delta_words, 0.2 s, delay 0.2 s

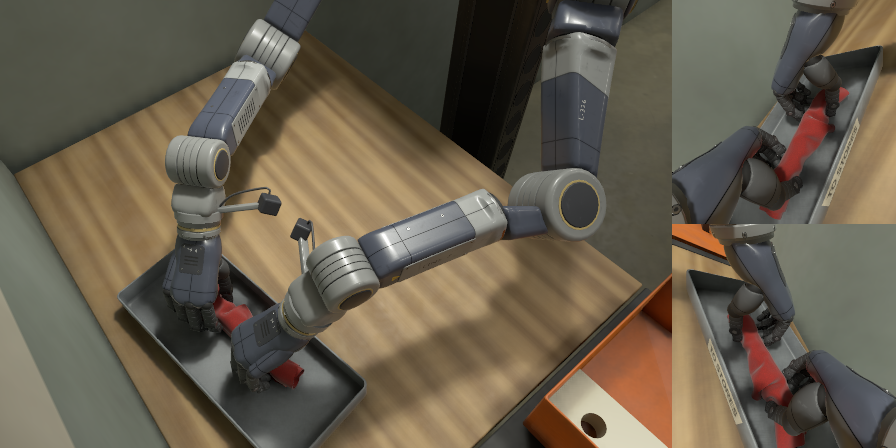R -215 731 369, 1 100 -1, -19 -1 -98, 24, tips 24 28 124, 22 72 127, 4 62 126, -13 56 121, -28 58 109. L -131 733 291, 0 100 0, 96 0 26, 24, tips 24 -29 124, 21 -72 127, 4 -63 126, -12 -57 122, -28 -59 110. Base. Camera 1574, -4 81 58, 100 5 0

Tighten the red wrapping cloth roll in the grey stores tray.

R left 7 down 1 away 6 tipaway 0 close 15t492509499i499483497m500495498r500500500l500500500 L right 7 near 7 tipaway 0 close 13t493493498i500515497m500505499r500501500l500501500 B500500500
